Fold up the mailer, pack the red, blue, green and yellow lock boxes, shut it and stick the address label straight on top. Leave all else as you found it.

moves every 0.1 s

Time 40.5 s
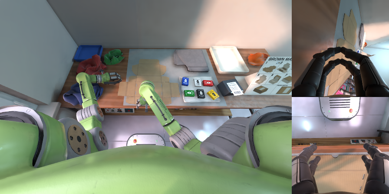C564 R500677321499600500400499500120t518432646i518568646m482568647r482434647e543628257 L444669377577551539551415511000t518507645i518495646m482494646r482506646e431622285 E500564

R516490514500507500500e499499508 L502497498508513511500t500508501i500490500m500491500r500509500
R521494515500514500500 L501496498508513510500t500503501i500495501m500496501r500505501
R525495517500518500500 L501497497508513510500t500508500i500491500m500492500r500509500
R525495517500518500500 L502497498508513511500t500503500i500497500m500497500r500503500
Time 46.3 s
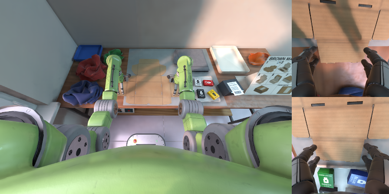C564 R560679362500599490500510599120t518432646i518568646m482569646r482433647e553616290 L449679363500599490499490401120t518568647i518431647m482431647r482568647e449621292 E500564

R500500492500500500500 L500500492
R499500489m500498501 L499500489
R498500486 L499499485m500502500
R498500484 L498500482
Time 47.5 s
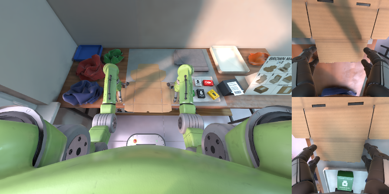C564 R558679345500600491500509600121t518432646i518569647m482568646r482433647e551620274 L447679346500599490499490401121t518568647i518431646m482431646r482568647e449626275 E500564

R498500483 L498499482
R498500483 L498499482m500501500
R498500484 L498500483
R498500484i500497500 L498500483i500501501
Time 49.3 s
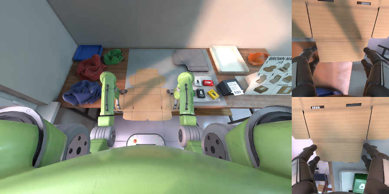C564 R556678332500600490500510600119t518432646i518567647m482568646r482433647e550621261 L445679331500599490499490401119t518568647i518433646m482432646r482568647e449627261 E500564

Ri500502499
R500500500500500500500t500498500i500504499m500502500r500497500 L500496500
R500499500502500500500i500505499 L500488501i500500501
R500498501503500500500t500496500i500506499m500504500r500496500 L500481504
R500497501503500500500i500503500 L500478504i500499500
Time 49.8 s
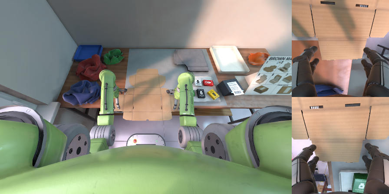C564 R556678332500600493500507600126t518430646i518572646m482570646r482429647e550621259 L445674332500599490499490401119t518568647i518433647m482432646r482568647e449625262 E500564

R500497500503500500500t500496500i500502500m500504500r500497500 L500482507500496497500t500497500i500503499m500504500r500496500
R500497500503500500500i500501501 L500488511502490494500
R499498500504500500500 L499493515503486491500t500496500i500503499m500506500r500496500
R499498500504500500500 L499495517503485490500t500497500i500504500m500505500r500496500
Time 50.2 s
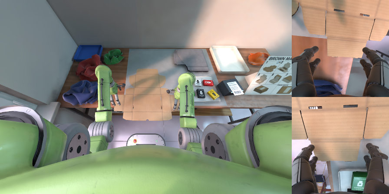C564 R556677333500600497500503600126t518426646i518575646m482574646r482426646e549622258 L445669336509599492511491401113t518564647i518436647m482436646r482564647e448621266 E500564

R500499499505500500500 L500496517503485490500t500492500i500505500m500505500r500496500
R500500498505500500500 L500495516504484491500t500498500i500505500m500505500r500496500
R500500497505500500500 L499495515504484491500t500494500i500505500m500506500r500492500
R500500497505500500500 L499495515504485490500t500494500i500505500m500506500r500496500
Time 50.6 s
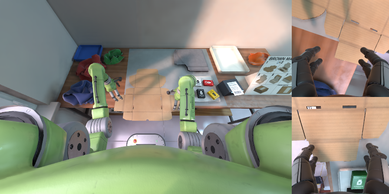C564 R556677332500600504500496600126t518426646i518574647m482574646r482426647e549623253 L445667344523597500532493405102t518559647i518441647m482443646r482559647e446620269 E500564

R500500498504500500500 L499495516504485490500t500491500i500509500m500506500r500492500
L500495516504484490500t500492500i500505500m500506500r500496500
R500499500 L500495516504484491500t500494500i500508500m500506500r500491500
L500495516504485491500t500495500m500506500r500496500
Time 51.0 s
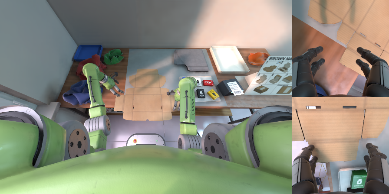C564 R556677332500600507500493600126t518426646i518574647m482574646r482426647e549624251 L446665351535593512551491415085t518549647i518448647m482450646r482552647e444620271 E500564

L500495516504485490500t500495500i500510500m500506500r500491500
L500495515504484490500t500494500i500505500m500506500r500495500
L501497512501485491500t500494500i500505500m500506500r500491500
L501499509497487490500t500494500i500505500m500505500r500495500
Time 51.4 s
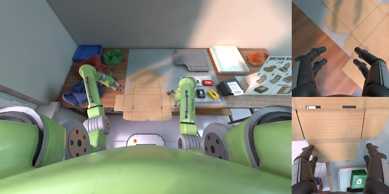C564 R556677332500600507500493600126t518426646i518574647m482574646r482426647e549624251 L446664358543587523566487426072t518544647i518456647m482455646r482545647e442621271 E500564

L501502507494488489500t500494500i500505500m500505500r500495500
L501502507493488489500i500505500m500505500r500495500
L501503507493488489500t500495500i500505500m500505500r500495500
L501502507494489489500t500495500i500505500m500505500r500495500
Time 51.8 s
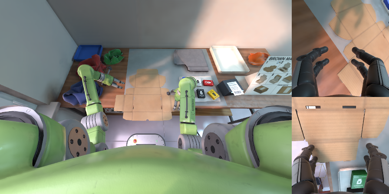C564 R556677332500600507500493600126t518426646i518574647m482574646r482426647e549624251 L446665362553581524575468442059t518536647i518461647m482462646r482538647e440619275 E500564

L501502506493489489500t500495500i500505500m500505500r500495500
L501502506493489489500t500494500i500505500m500505500r500495500
L501503506493489490500t500494500i500505500m500505500r500495500
L501503506493488490500t500494500i500505500m500505500r500495500
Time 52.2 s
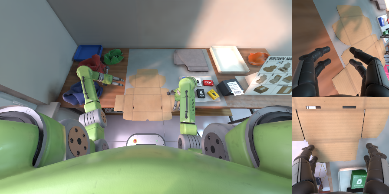C564 R556677332500600507500493600126t518426646i518574647m482574646r482426647e549624251 L447666365562574525576450459047t518530647i518467647m482467646r482533647e438618278 E500564

L501503507493488489500t500494500i500505500m500509500r500495500
L501502507493488489500t500495500i500505500m500505500r500494500
L501502506493489489500t500494500i500509500m500505500r500494500
L501503506494489489500i500505500m500505500r500494500
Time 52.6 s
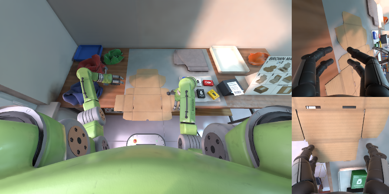C564 R556677332500600507500493600126t518426646i518574647m482574646r482426647e549624251 L447667368569567528572435478034t518523647i518473647m482474646r482527647e436618280 E500564

L501503506494489489500t500494500i500505500r500494500
L502503505493488490500i500505500m500504500r500494500
L502502506493488490500t500494500i500505500m500504500r500494500
L501503506493488489500i500505500m500504500r500494500
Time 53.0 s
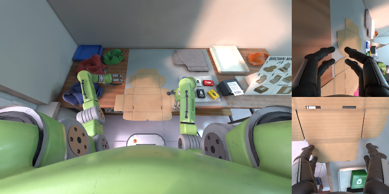C564 R556677332500600507500493600126t518426646i518574647m482574646r482426647e549624251 L448668371573559534563423497021t518517647i518479647m482479646r482520647e435618281 E500564

L501502507493488489500t500494500i500505500m500509500r500494500
L501503506493489489500i500505500m500504500r500494500
L501502506493489489500t500494500i500505500m500505500r500494500
L501502506493488489500t500494500i500505500m500505500r500494500
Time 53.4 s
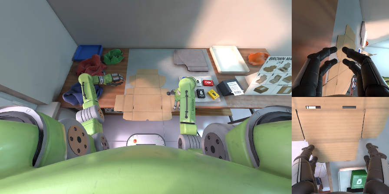C564 R556677332500600507500493600126t518426646i518574647m482574646r482426647e549624251 L448669374576550540549414515010t518510647i518485647m482485646r482513647e433618282 E500564

L502502504495491492500t500494500i500505500r500494500
L501501502498496496500i500505500m500505500r500494500
Li500505500m500505500r500494500
L500499499i500506500m500505500
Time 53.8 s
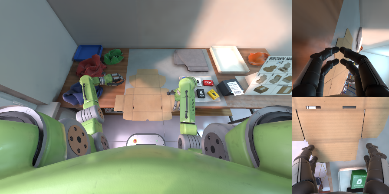C564 R556677332500600507500493600126t518426646i518574647m482574646r482426647e549624251 L449670376577546544541411523000t518505647i518490647m482490647r482507647e433619282 E500564

Li500506499m500505500
R500500499 Lt500495498i500506497m500505498r500493497
R500502499 Lt500487493i500517491m500517491r500482490
R501503499 Lt500479488i500528483m500528483r500470481
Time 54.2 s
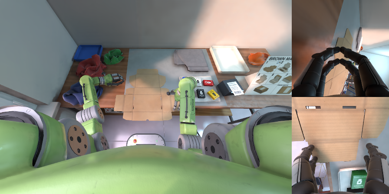C564 R556678332500600507500493600126t518426646i518574647m482574646r482426647e549624251 L449670376577547544541411523000t518504647i518493647m482493647r482505647e433619282 E500564

R501503499 Lt500468476i500543465m500543465r500456463
R500503499 Lt500467475i500545462m500544463r500455460
R500504499
R500504498t500501501 Lr500456461
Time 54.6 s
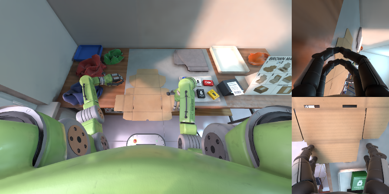C564 R556679333500600507500493600126t518425646i518574647m482574646r482426646e549624251 L449670376577547544541411523000t518502645i518493646m482494646r482503646e433619282 E500564

R501505498
hold
hold
hold
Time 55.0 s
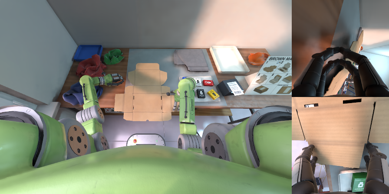C564 R556680332500600507500493600126t518426647i518574647m482574646r482426646e549624251 L449670376577547544541411523000t518502645i518493646m482494646r482503646e433619282 E500564

R500501499
hold
hold
hold
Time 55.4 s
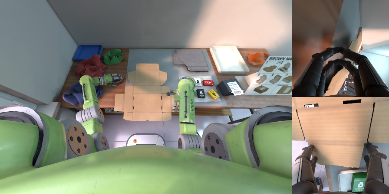C564 R556680332500600507500493600126t518426647i518574647m482574646r482426646e549624251 L449670376577547544541411523000t518502645i518493646m482494646r482503646e433619282 E500564

Rt501501500 L503500501500502500500t500470477i500543464m500542465r500458463
L506500503500504500500t500479486i500533478m500532478r500469477
Rt501502500 L507501505500506500500t500500497i500508495m500507495r500495495
Rr500501501 L507501505500506500500t500506501i500499500m500498501r500505500
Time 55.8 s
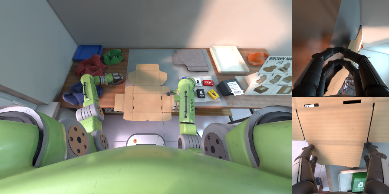C564 R556680332500600507500493600126t519426646i518574647m482574646r482426646e549624251 L450671377579546540542411520000t518504645i518494646m482494646r482504646e432618286 E500564

L507501504500506500500t500510501i500492501m500492501r500510501
Rr500501501 L507501504500506501500t500505501i500495501m500495501r500506501
L507501504500506501500t500508501i500491501m500491501r500509501
Rt500501501 L508501505500505500500t500511500i500489500m500489500r500511500
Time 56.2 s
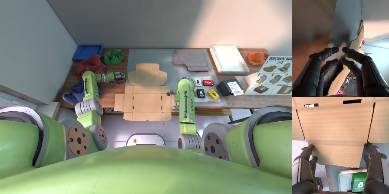C564 R556680332500600507500493600126t519426646i518574647m482574646r482426647e549624251 L453671379582547533544412517008t518512646i518488646m482488646r482512647e431616292 E500564

Rt499501501 L514500505500503500500t500516500i500484500m500484500r500516500
L520500505t500512500
L525499505
L525498505
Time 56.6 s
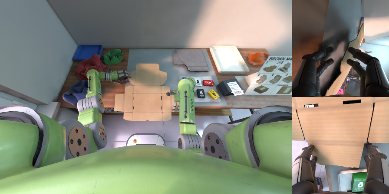C564 R556680332500600507500493600126t518426647i518574647m482574646r482425647e549624251 L461672382583547531544412516038t518527647i518473646m482473646r482527647e434615294 E500564

L525499506
L524499505
L516496503e507504500
Rr500502500 L506493501
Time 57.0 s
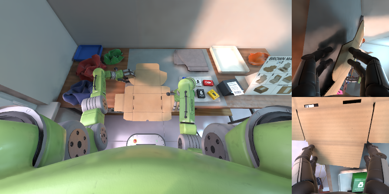C564 R556680332500600507500493600126t518426647i518574647m482574646r482426647e549624251 L470671384583547531544412516040t518528647i518472646m482472646r482528647e437616295 E500564

L502490500
L501491499
L501495499
hold
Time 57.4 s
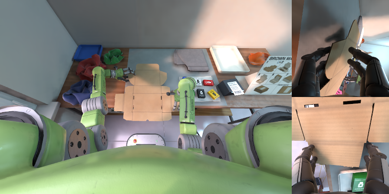C564 R556679332500600507500493600126t518426647i518574647m482574646r482426646e549624251 L470668384583547531544412516040t518528647i518472646m482472646r482528647e438616294 E500564

hold
hold
Rt500502501
Rr500502501
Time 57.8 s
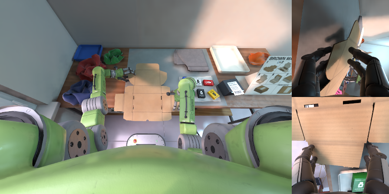C564 R556679332500600507500493600126t518426647i518574647m482574646r482426646e549624251 L470668384583547531544412516040t518528647i518472646m482472646r482528647e438616294 E500564

L501498499
hold
hold
Rr500502501 L500499500
hold
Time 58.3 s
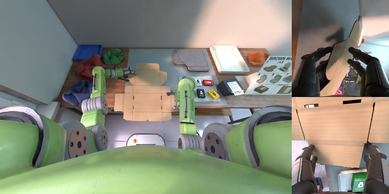C564 R556679332500600507500493600126t518426647i518574647m482574646r482426646e549624251 L470667384583547531544412516040t518528647i518472646m482472646r482528647e438615294 E500564

hold
R501499499
R501496499
R500495499r500502501
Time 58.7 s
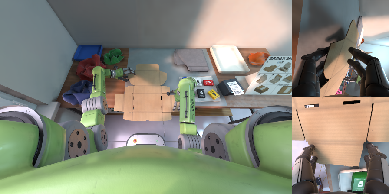C564 R556679332500600507500493600126t518427647i518574647m482574646r482427647e549624251 L470667384583547531544412516040t518528647i518472646m482472646r482528647e438615294 E500564

R500494499t501500500r500501501
R500494499t500499499r500499500
R500492500
R500486500r500499499
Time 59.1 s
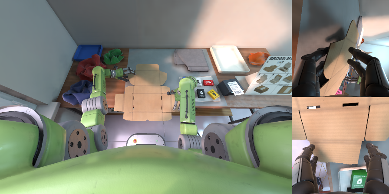C564 R556676332500600507500493600126t519427647i518574647m482574646r482427647e549623251 L470667384583547531544412516040t518528647i518472646m482472646r482528647e438615294 E500564

R500480499
R500476499 Lm500501500
R498476499500499500500i500499500m500499500
R492484501502494499500
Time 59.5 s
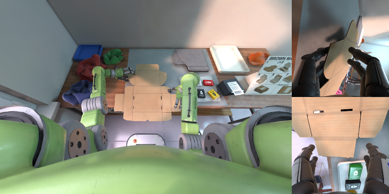C564 R556667332500600508500492600126t518426646i518574647m482574646r482426647e549620251 L470667384583547531544412516040t518528647i518472646m482472646r482528647e438615294 E500564

R485493502504488498500i500499500r500501500 Lm500501501
R481497502505485498500
R480497503506484498500t500501500m500499500
R481497502506484498500i500499500 Lm500501500
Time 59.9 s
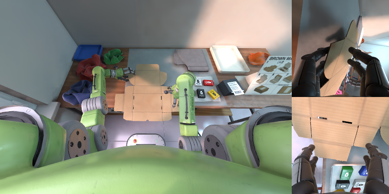C564 R548665334501599515480486597126t518427646i518573647m482573646r482427647e549621249 L470667384583547531544412516040t518528647i518472646m482472647r482528647e438615294 E500564

R480497502505484498500i500499500r500501500
R480497502505485498500t500501500
R480496503506485498500m500499500 Lm500501499
R481496502506484499500i500499500
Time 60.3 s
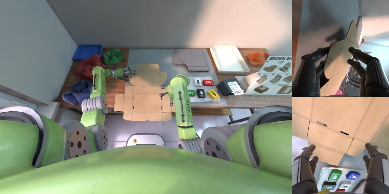C564 R540663335500597523458480588126t518428647i518572647m482572646r482428647e549623247 L470667384583547531544412516040t518528647i518472646m482472647r482528647e438615294 E500564

R481497502506484499500i500501500
R482497502505485498500t500501500i500499500
R481497502505485498500r500501500
R481497502506484498500t500504501i500494502m500493502r500506502
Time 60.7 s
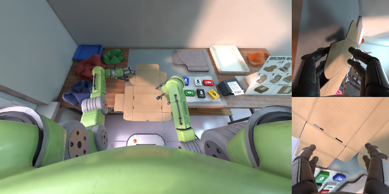C564 R532662337497595530439475575126t518429647i518571647m482571647r482429647e549624245 L470667384583547531544412516040t518528647i518472646m482473646r482528647e438615294 E500564

R482498502506484498500t500501500i500499500m500499500r500501500 Lm500499500
R482499500507486495500
R482502497508487493500i500501499r500499499
R482504495509488492500
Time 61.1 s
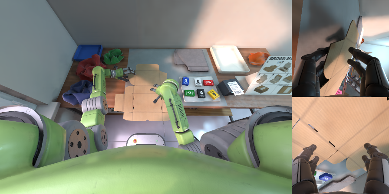C564 R524662337496592538422473557124t518430647i518570647m482569647r482430647e551626243 L470667384583547531544412516040t518528647i518472646m482472647r482528647e438615294 E500564

R483504496509488492500
R483504496509488491500 Lm500501500
R483505496509488491500t500501500m500499500
R483505495509488491500i500499500
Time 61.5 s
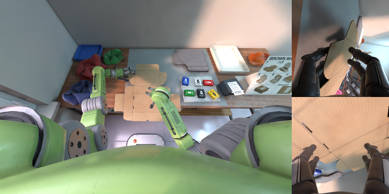C564 R517664336501587549411478539124t518430647i518570647m482569647r482431647e554628240 L470667384583547531544412516040t518528647i518472646m482472647r482528647e438615294 E500564

R484504495509488491500r500501500
R484504496509488492500
R483504496508488492500i500501500
R483505496508488491500i500500499
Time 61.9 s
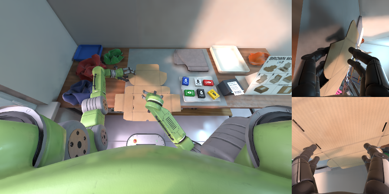C564 R509666334502580560403487521122t518431647i518569647m482568647r482432647e557630238 L470667385583547531544412516040t518528647i518472646m482472647r482528647e438615294 E500564

R483504496509488491500i500501500
R484504495509488491500t500504501i500494502m500493502r500506502 Lm500501500
R485506495508488492500t500501500i500499500m500499500r500500499
R491512497505492495500r500500499
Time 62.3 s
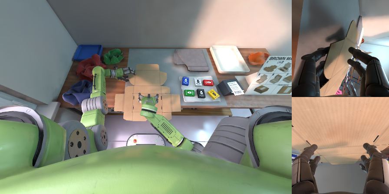C564 R502668333501572570400498502117t518433647i518566648m482565648r482435648e559631239 L470667384583547531544412516040t518528647i518472646m482472647r482528647e438615294 E500564

R498516499m500503499r500497499
R501511499
R501504499r500499500
hold
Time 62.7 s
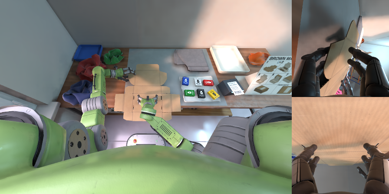C564 R502673333500571571400500500119t518432647i518568647m482568647r482432647e560632238 L470668384583547531544412516040t518528647i518472646m482472647r482528647e438615294 E500564

hold
R500502499
R500505500
R500507500
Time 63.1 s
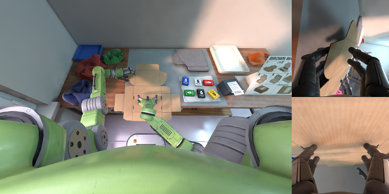C564 R502674333500571571400500500120t518432647i518568647m482568647r482432647e560632238 L470667385583547531544412516040t518528647i518472646m482472647r482528647e438615294 E500564

R500507499
R501507499
R501506499
R501506498i500501500
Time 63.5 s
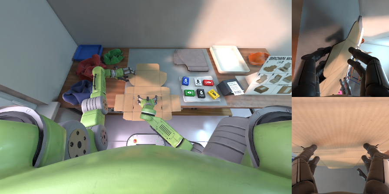C564 R501676334499571571400499500120t518432647i518567647m482568647r482432647e560633238 L470668385583547531544412516040t518528647i518472646m482470647r482528647e438615294 E500564

R501506498 Lm500503499
R501507498 Lm500504499
R501507498
Rt501500500 Lm500505499
Rt502501500 Lm500506499
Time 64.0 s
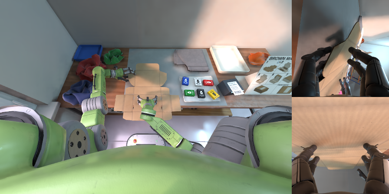C564 R501676334499570571400499500120t517431646i518567647m482568647r482432647e560633238 L470668385583547531544412515040t518528647i518472646m482469647r482528647e438615294 E500564

Ri500502499
Lm500507499
R501506498
Rt502501501 L501496497504501500500m500507498
L501492494509502499500m500507498
Rt502502501i500503500 L501491493511502499500m500507498
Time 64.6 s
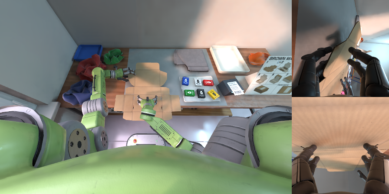C564 R501676334499570571400499500120t518431646i518567646m482568647r482432647e560633238 L471666384583544533544411509040t518528647i518472646m482471646r482528647e438617292 E500564

L501491493511502499500
L500492493511502499500
Rt503502501 L500492494511502499500m500506499
L500492494510502499500
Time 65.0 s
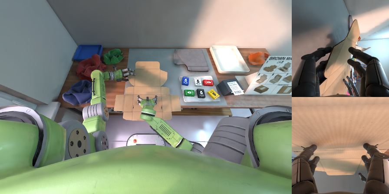C564 R501676334499570571400499500120t518432647i518567647m482568647r482432647e560633239 L471662381585537538543410491040t518528647i518472646m482472646r482528647e439619287 E500564

Ri500503499 L501491494510502499500
L501492494510502499500m500506500
Rt502502500i500504499 L500492494511502499500
L500492494511502499500
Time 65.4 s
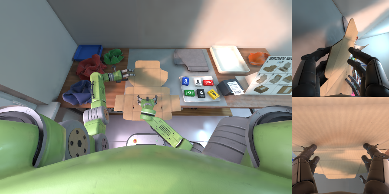C564 R501676334500570571400500500120t519432647i518567647m482568647r482432647e560633239 L471660379586532540542412478040t518528647i518472646m482472647r482528647e439621283 E500564

L500492493511502499500m500506499
L501492494510502499500
Ri500504499 L501493494510502499500
Rt502502500 L500493493511502499500
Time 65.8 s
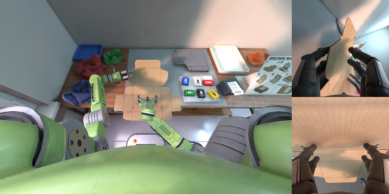C564 R501676334499570571400499500120t518432647i518568647m482568647r482432647e560633239 L471656377587525542541416464040t518528647i518472646m482472647r482528647e440623280 E500564

L500493492511502500500
L500494492510502500500
Rt502503501 L500493493510502500500m500505498
L500494493511502500500
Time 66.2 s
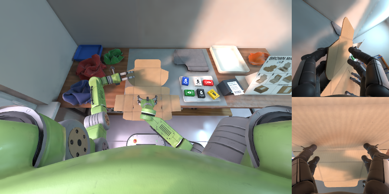C564 R501676334499570571400499500120t519432646i518568647m482568647r482432647e560633239 L471653374589518543540424449040t518528647i518472646m482473647r482528647e440625277 E500564

L500493492511503500500
L500492489512503500500
L500490486514504500500
L500489484515504500500
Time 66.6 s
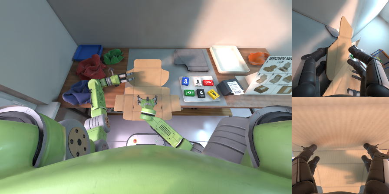C564 R501676334499570571400500500120t518432646i518568647m482568647r482432647e560633239 L471650369591510541537435433040t518528647i518472646m482473646r482528647e441626274 E500564

L500490483515504501500m500504499
L500491483514504501500
L500492483514504501500
L500493482514504502500m500503499
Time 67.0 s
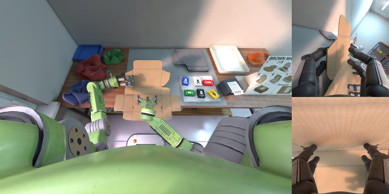C564 R501676334499570571400500500120t518432646i518568647m482568647r482432647e560633239 L471646362592504538535452420040t518528647i518472646m482473646r482528647e441628269 E500564

L500493482513504502500
L500494482513504502500
Rt502502501 L500496482514504502500
L500497481514503502500m500503500
